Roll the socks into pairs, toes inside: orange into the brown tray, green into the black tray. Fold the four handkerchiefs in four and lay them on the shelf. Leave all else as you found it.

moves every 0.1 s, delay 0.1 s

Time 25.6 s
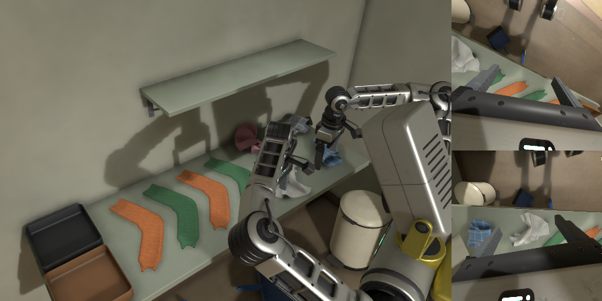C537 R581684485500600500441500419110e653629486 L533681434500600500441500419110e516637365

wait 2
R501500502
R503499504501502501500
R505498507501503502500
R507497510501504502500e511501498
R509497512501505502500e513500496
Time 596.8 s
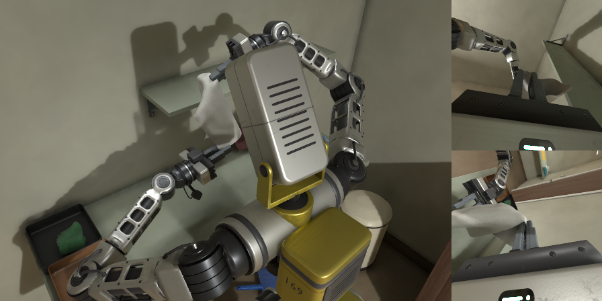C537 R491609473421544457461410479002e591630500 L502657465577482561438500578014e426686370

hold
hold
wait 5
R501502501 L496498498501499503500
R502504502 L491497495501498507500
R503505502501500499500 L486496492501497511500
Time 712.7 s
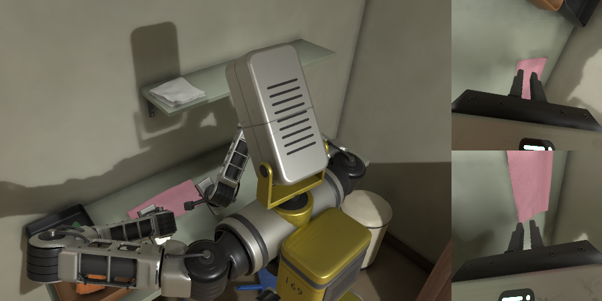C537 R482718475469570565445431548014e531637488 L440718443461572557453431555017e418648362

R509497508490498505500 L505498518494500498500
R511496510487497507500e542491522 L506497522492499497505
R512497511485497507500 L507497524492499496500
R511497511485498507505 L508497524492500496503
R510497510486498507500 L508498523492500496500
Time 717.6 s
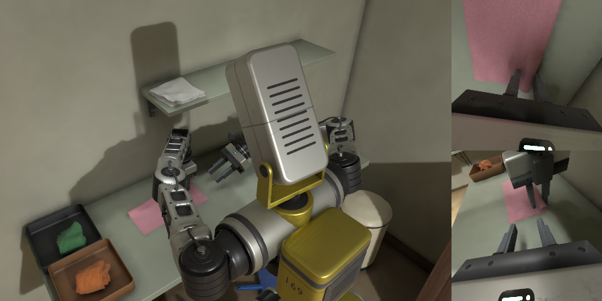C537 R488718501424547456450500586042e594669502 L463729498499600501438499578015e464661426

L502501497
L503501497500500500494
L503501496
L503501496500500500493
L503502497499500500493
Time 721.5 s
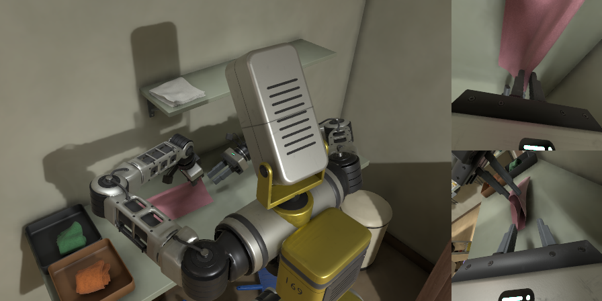C537 R487717495423539449457528586042e593670501 L472711485507594535434479572012e433649404

R499499497496501499500 L501498498501500501500
hold
L501500500
hold
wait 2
R499501497498500499500
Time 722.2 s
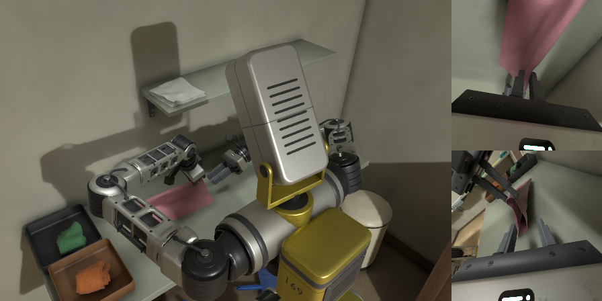C537 R486717494423538448458531585042e593671501 L473710485506593535434477572012e433648404

R497501493496501497500
R495502489495503496500
R493503487495503495500
R491504488496502496500
R489504489498501498500e491499502
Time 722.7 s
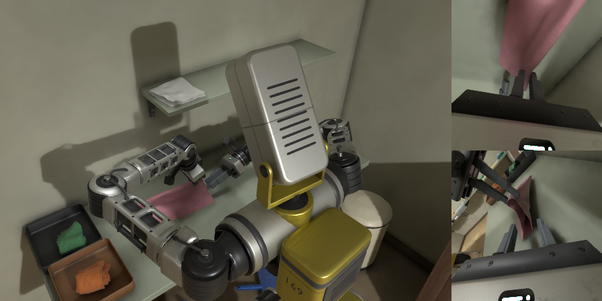C537 R483718489424539448464541584042e590671502 L473711485507593535435477572012e433648404

R488505490e489500502
R488506491
R490506494
R493504496
hold
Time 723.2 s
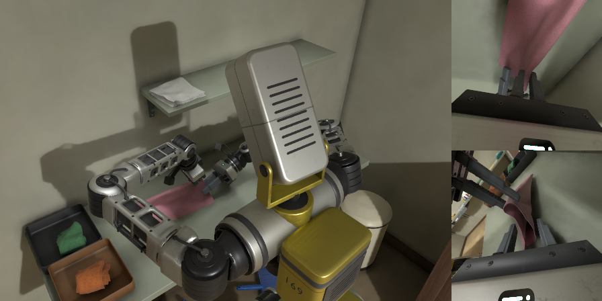C537 R477721484424539448464542583042e585672502 L473711485507593535435477572012e433648404

hold
R500500500
hold
R500500500500500500460
R500500500500500500460
R500500500500500500460
hold
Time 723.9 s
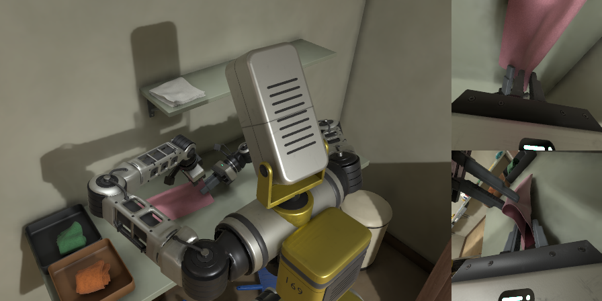C537 R477721484424539448464542583002e585672502 L473711485507593535435477572012e433648404

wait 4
R500501500
hold
R500501500
hold
hold
L500500500500500500518
hold
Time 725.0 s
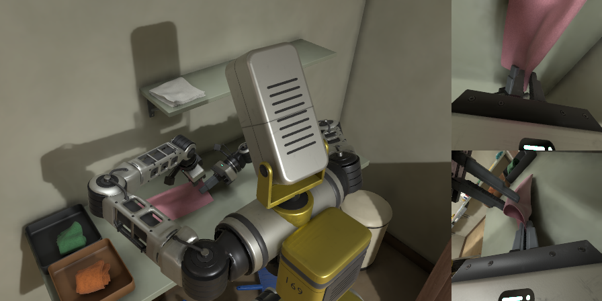C537 R478721484424539448464542583002e585672502 L473711485506593535435477572030e433648404

hold
hold
hold
hold
L499499499501500500500
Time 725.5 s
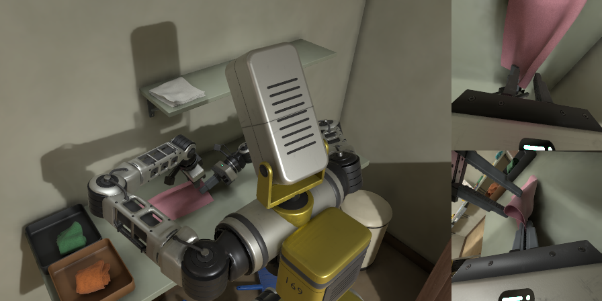C537 R477721484424539448464542583002e585672502 L473711485506593535435477572030e433648404

L496498497503500498500
L493495495506499496500
R500500500 L487491490509498494500
L482488485511498493500
L478485481512498493500
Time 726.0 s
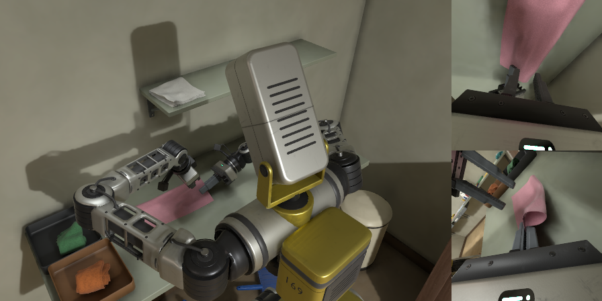C537 R477721484424539448464542583002e585672502 L466706479514586550430473566030e425650391

L477483478512497494500
L478484475510497496500e484498452
R500499500 L480484474509497496500
R499494498503500499500 L481482473509498494500
R498487495506499497500 L482482473508499492500
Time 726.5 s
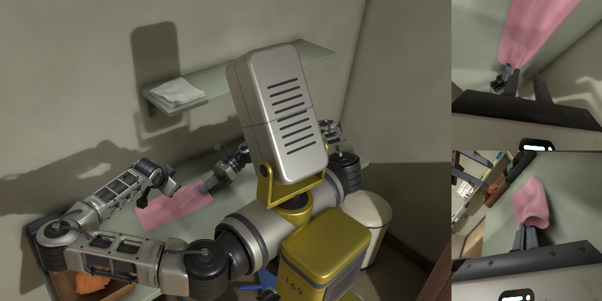C537 R477719484425542449464540585002e585671503 L455696465519573566424468557030e418651364

R497480492510498495500 L484481472508500490500
R497476491513498493500 L486481472508502489500
R497476491514498493500 L487481472507504488500
R497477491514498493500 L489482473506504487500
R498479490514498493500 L491483475505505486500
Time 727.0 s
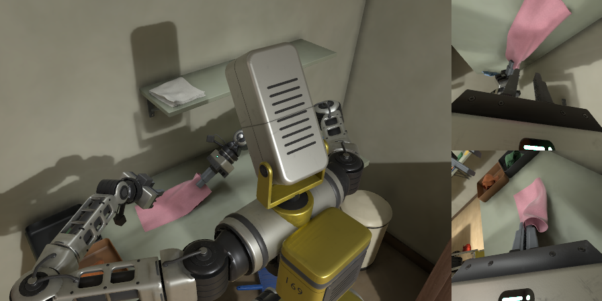C537 R476708479432560458465524591002e581650505 L448687450534558574421476556030e420654338

R498480490514498493500e482449495 L493484476505506486500
R498482491514498492500 L495485478504506486500
R499482492514498492500 L497486479504507486500
R500482492514498493500e483458485 L499487481503507486500
R500482492514498493500e485465485 L500488482503507486500
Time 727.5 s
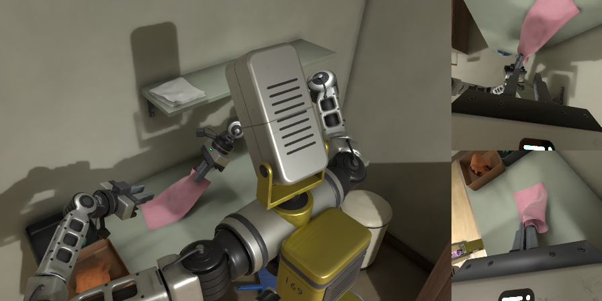C537 R475696474443579476463501593002e571624500 L446678437558539572424494565030e424656327

R501482493514497492500e487471485 L500490486502506489500
R501481494515497493500e489475485 L500493491501505493500
R502481495515498493500e490475484 L501497496501503496500
R503481495514498493500e490473481 L501499499
R504481495514498493500
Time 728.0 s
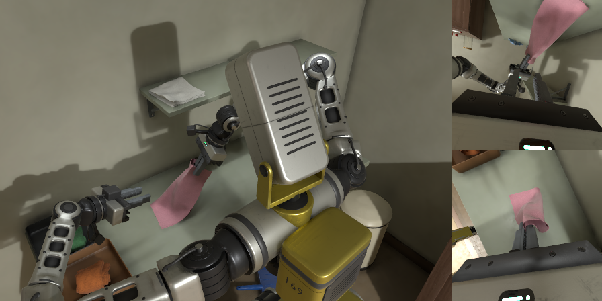C537 R476687471454589496458483589002e565609490 L446675434566531569428500569030e425657325

R504482496514498493500 L500500500
R504482496514498493500
R504481496514498493500
R504480496514498493500
R504480496514498492500
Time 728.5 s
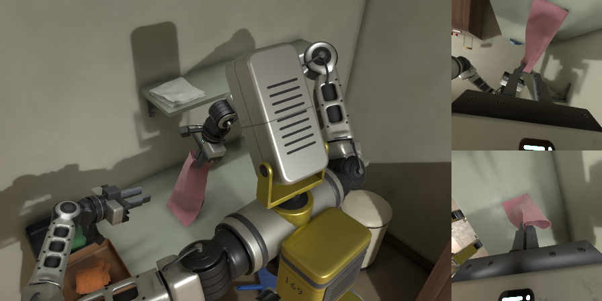C537 R479676469466592520452465580002e561597478 L446675434566531569428500569030e425657325

R504479497514498492500
R505477498515498493500
R506474499514498493500
R507472500514498493500e500492487
R511471505512498494500e506495494
